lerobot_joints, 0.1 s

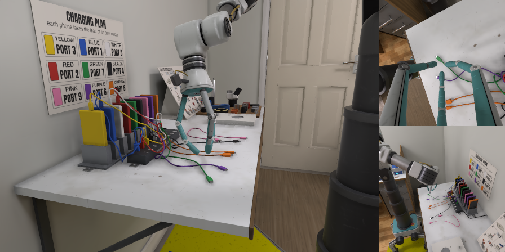R joints 68 37 -112 116 69 -54 132, 363 -12 72, -18 26 -95, 63 -71 -32, 25, tips 0 -22 199, 16 8 199, -16 9 200. Torso joints 514. Base. Camera 214 562 286, 30 -92 -25, -95 -30 -2
{"j1.pos": 67.8, "j2.pos": 36.8, "j3.pos": -112.2, "j4.pos": 116.2, "j5.pos": 68.9, "j6.pos": -53.6, "j7.pos": 132.2, "grip.pos": 14, "thumb_x.pos": 0.0, "thumb_y.pos": -21.5, "thumb_z.pos": 199.2, "index_x.pos": 15.5, "index_y.pos": 8.1, "index_z.pos": 199.0, "middle_x.pos": -15.6, "middle_y.pos": 8.9, "middle_z.pos": 199.7, "t1.pos": 513.7, "forward.pos": 0.0, "left.pos": 0.0, "turn_left.pos": 0.0}

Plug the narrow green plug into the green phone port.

{"j1.pos": 62.4, "j2.pos": 35.1, "j3.pos": -111.7, "j4.pos": 112.7, "j5.pos": 64.9, "j6.pos": -51.2, "j7.pos": 139.9, "grip.pos": 15, "thumb_x.pos": 0.0, "thumb_y.pos": -20.7, "thumb_z.pos": 198.4, "index_x.pos": 15.7, "index_y.pos": 8.3, "index_z.pos": 199.1, "middle_x.pos": -15.6, "middle_y.pos": 9.1, "middle_z.pos": 199.9, "t1.pos": 513.7, "forward.pos": -0.1, "left.pos": 0.0, "turn_left.pos": 0.0}
